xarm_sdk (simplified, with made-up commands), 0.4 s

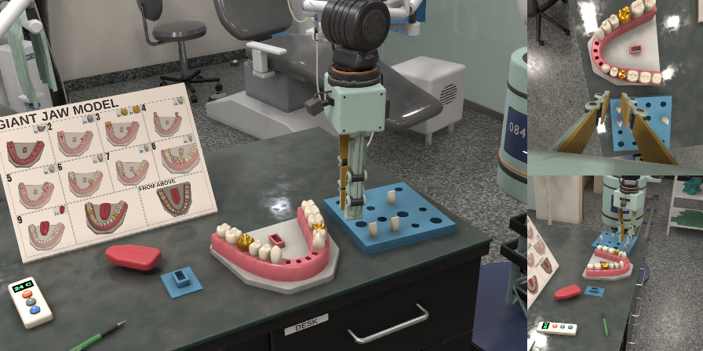R 694 124 114, 2 0 -100, -30 -95 -1, 29. Base. Camera 1235 996 689, -35 -83 -45, -91 42 -6
arm.set_servo_cartesian([694.3, 124.0, 113.9, -179.7, -1.3, -17.4])
arm.set_gripper_position(139)
base.move(0.0, 0.0, 0.0)

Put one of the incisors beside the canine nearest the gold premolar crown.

arm.set_servo_cartesian([650.1, 119.5, 89.2, -179.9, 0.2, -6.2])
base.move(0.1, 0.0, 0.0)
